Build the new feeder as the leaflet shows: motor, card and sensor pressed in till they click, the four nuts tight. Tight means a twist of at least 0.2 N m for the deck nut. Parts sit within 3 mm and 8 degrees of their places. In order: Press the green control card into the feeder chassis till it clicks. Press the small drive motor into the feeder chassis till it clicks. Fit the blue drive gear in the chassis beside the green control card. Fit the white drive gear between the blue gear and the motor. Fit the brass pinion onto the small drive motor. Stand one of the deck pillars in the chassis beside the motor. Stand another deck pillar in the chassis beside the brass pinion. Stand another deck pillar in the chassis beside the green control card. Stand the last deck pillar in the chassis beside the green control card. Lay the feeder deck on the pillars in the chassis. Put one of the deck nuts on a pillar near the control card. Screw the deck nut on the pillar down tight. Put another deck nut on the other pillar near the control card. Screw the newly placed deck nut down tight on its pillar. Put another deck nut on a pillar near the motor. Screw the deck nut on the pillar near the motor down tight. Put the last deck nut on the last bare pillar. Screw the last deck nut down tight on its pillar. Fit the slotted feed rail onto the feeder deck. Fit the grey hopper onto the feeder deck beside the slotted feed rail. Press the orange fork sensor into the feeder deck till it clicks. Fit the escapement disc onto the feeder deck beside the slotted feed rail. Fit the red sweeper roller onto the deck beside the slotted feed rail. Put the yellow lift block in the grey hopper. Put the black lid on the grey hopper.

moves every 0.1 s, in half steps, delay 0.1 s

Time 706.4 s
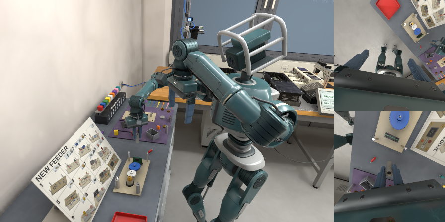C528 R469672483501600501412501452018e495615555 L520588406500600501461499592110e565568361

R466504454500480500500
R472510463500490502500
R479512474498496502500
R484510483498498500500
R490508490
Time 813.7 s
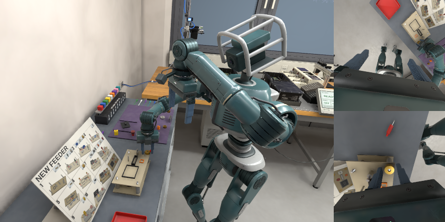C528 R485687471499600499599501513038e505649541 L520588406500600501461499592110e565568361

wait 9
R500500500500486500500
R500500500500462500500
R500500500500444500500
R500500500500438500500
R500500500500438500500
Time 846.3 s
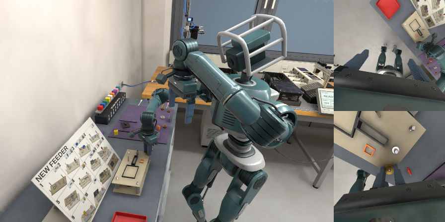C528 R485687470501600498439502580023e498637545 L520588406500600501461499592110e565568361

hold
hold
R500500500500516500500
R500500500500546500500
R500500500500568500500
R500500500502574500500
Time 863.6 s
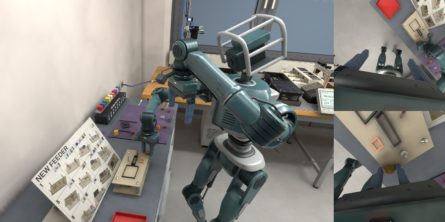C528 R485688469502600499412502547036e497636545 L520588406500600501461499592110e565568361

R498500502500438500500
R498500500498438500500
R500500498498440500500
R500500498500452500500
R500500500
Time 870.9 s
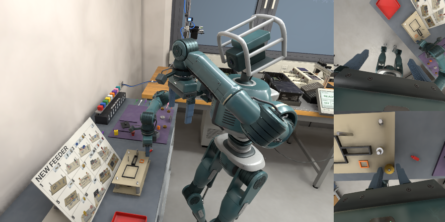C528 R485687470501600498494502600036e500641544 L520588406500600501461499592110e565568361

R500500500500444500500
R498500500500438500500
R498500500500438500500
R500500500500438500500
R500500500498452500500
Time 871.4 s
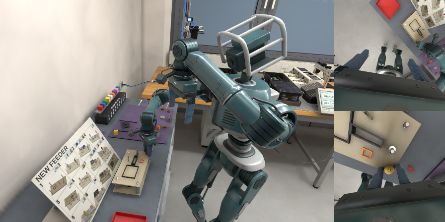C528 R485687470501600499445502584036e499638544 L520588406500600501461499592110e565568361

R500500500498476500500
hold
hold
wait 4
R500500500500500500464
hold
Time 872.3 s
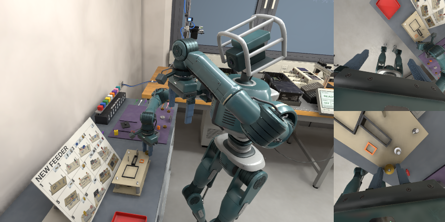C528 R485687470501600498432502574036e498637545 L520588406500600501461499592110e565568361

hold
hold
hold
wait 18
R500500500500506500500
R500500500500514500500
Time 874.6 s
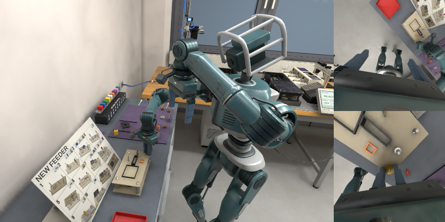C528 R485687470501600498432502574024e498637545 L520588406500600501461499592110e565568361

R500500500500520500500
R500500500500520500500
R500500500500514500500
R500500500500508500500
R500500500500508500500
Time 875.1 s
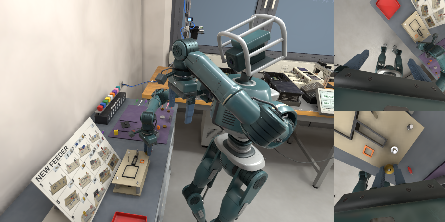C528 R485687470501600498443502582024e498638545 L520588406500600501461499592110e565568361

R500500500500508500500
R500500500500508500500
R500500500500508500500
R500500500500508500500
R500500500500508500500
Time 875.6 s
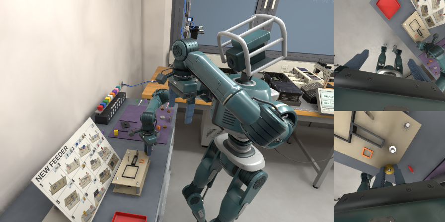C528 R485687470501600498449502586024e499638544 L520588406500600501461499592110e565568361

R500500500500510500500
R500500500500516498500
R500500498500520498500
R500500498500522500500
R500500500500522500500
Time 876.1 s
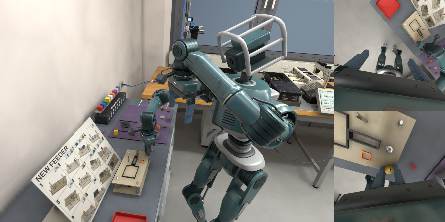C528 R485687470501600498462502593023e499639544 L520588406500600501461499592110e565568361

R500500500500520500500
R500500500500522500500
R500500500500500500500
hold
hold
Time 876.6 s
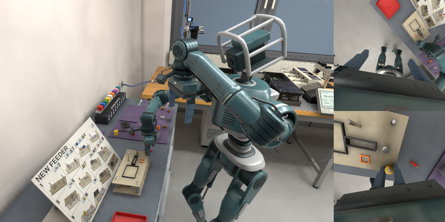C528 R485687470501600498472502596023e499640544 L520588406500600501461499592110e565568361

hold
hold
R500500500500498500514
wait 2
R500500500500498500500
hold
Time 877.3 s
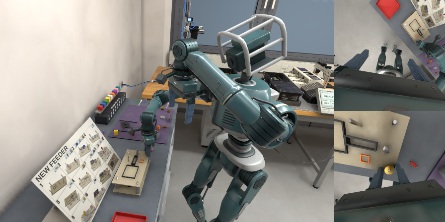C528 R485687470501600498471502596037e499640544 L520588406500600501461499592110e565568361

hold
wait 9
R500498500
R500488500
R501476504
R503466518500494500500
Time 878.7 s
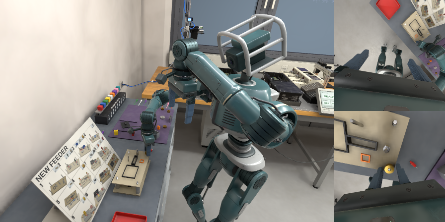C528 R485686470501600498470502595037e499639544 L520588406500600501461499592110e565568361

R507462533500484500500
R511474559500474500500
R517494578500468500500
R519504588500464500500
R519504588500462500500
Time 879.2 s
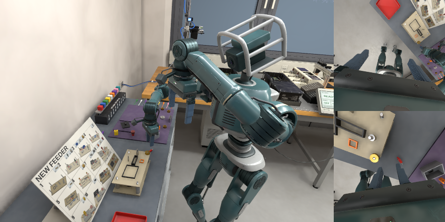C528 R488680484501600498451502587037e502633556 L520588406500600501461499592110e565568361

R520504590500462500500
R522506591500464498500
R523506595500464498500
R523506597500466500500
R525506597500466500500
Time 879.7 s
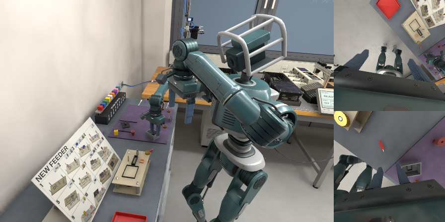C528 R494681509501600498424502565037e516619579 L520588406500600501461499592110e565568361

R527508597500468500500
R529510596500470500500
R531512598500472500500
R533512597502472500500
R533510594502474500500e558424505
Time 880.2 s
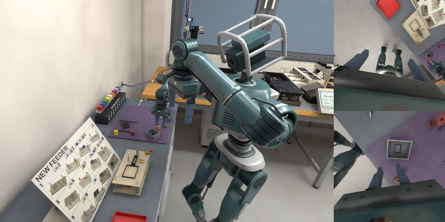C528 R502684535501600499409502541037e535593591 L520588406500600501461499592110e565568361

R529510586500476500500
R524510579500478500500
R520518561500484500500
R515526544500488500500
R507528525
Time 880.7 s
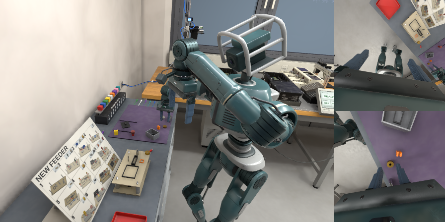C528 R509688556501600499403501523037e547577591 L520588406500600501461499592110e565568361

R502524510
R502518502
R500510500
hold
R500502500
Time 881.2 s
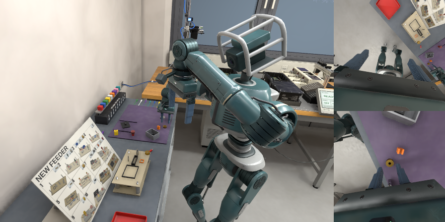C528 R510693558501600499402502521037e545579591 L520588406500600501461499592110e565568361

hold
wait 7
R500504498500498500496
R500508498
R498516498
R497522496
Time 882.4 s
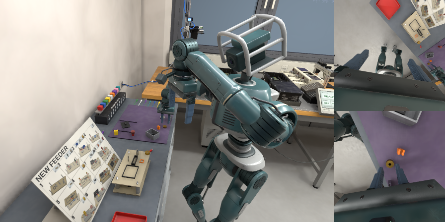C528 R510694558501600499402502521033e544580591 L520588406500600501461499592110e565568361

R500524498
R500524498
R500522500
R498518500
R498512500
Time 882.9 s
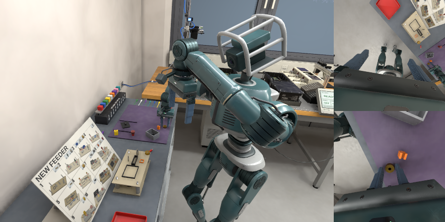C528 R509700557502600499402502520033e541585591 L520588406500600501461499592110e565568361

R500510500
hold
R500502500
hold
R500500500500500500467
hold
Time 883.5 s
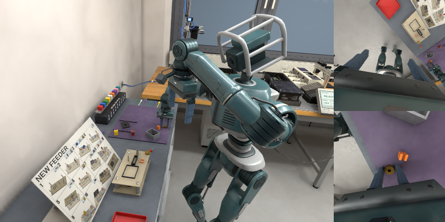C528 R509702557502600499402502520033e539587591 L520588406500600501461499592110e565568361

hold
hold
hold
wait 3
R500490500
R500474500
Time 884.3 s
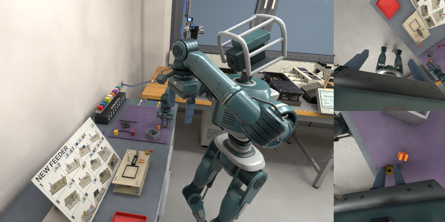C528 R509702557502600499402502520023e539587591 L520588406500600501461499592110e565568361

R499454496
R496440491500496500500
R484442471500484498500
R472454450500474498500
R465470437500468500500
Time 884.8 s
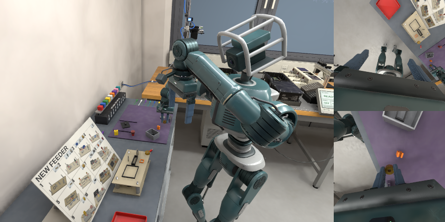C528 R508690554502600499401502516023e544580591 L520588406500600501461499592110e565568361

R465482434500466500500
R465486434500464500500
R463488434500464500500
R463488434498466502500
R463488434498464502500
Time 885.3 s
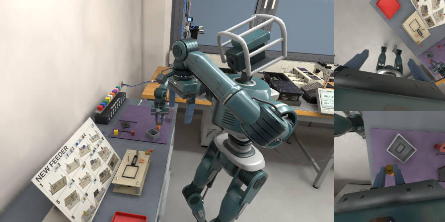C528 R500684539502600500401502487023e535592591 L520588406500600501461499592110e565568361

R463488436500464500500
R465490434500466500500
R465490436500466500500
R465490436500464500500
R463490436500466502500e450556455
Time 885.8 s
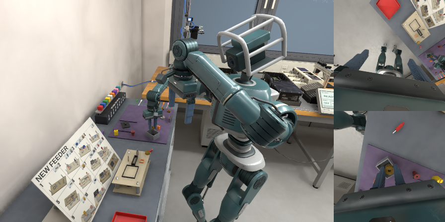C528 R489681519502600500412502452023e523611585 L520588406500600501461499592110e565568361

R463492438500466502500
R463492438498464500500
R465494437498464500500
R465494437500466500500
R463494438500466500500
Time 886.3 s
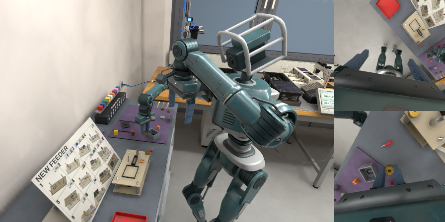C528 R479679503501600500433501426023e510624571 L520588406500600501461499592110e565568361

R464492440500464502500
R466494439500464502500
R466494439500466500500
R464494440498466500500
R469494445498468500500
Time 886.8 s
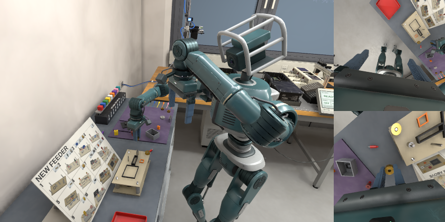C528 R469677486501600501461502408023e499630554 L520588406500600501461499592110e565568361

R472494448498472502500
R477496458500476502500
R481502467500482500500
R487508476500488500500
R493512483500492500500
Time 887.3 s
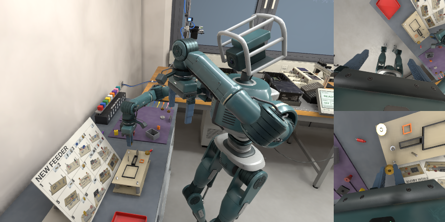C528 R462676474501600501484501401023e494630541 L520588406500600501461499592110e565568361

R496510491
R499508494
hold
R500502500
hold
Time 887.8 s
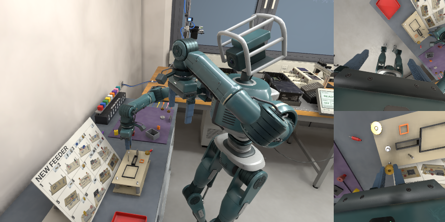C528 R461679471501600501488501401023e493631538 L520588406500600501461499592110e565568361

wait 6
R500502500
R500506500
R502508500
R502510498
R502510498
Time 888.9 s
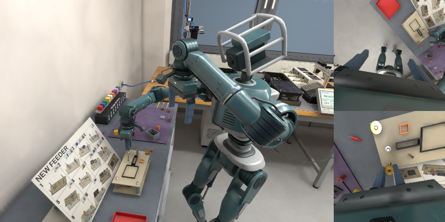C528 R461680472501600501488501401023e494631538 L520588406500600501461499592110e565568361

R500510500
R500510500
R500510498
R502508498
R502506500
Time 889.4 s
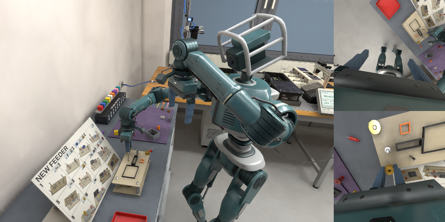C528 R461683471501600501488501401023e494632538 L520588406500600501461499592110e565568361

R500506502
R500506502
R500506500
R500506498
R500506498
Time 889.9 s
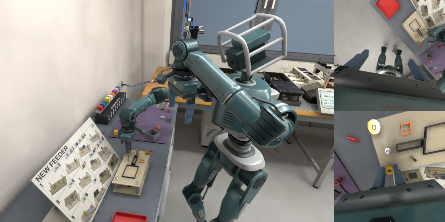C528 R461684471501600501488501401023e494633538 L520588406500600501461499592110e565568361

R500506500
R500506502
R500506500
R500504500
R500500500
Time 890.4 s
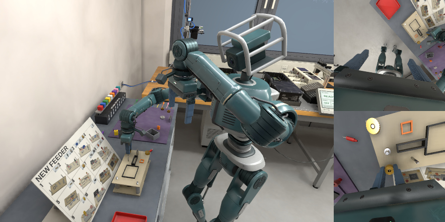C528 R461686471501600501488501401023e494634538 L520588406500600501461499592110e565568361

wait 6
R500502500
R500502500500518500500
R500504500500556500500
R500504500500584500500
R500504500500594500500
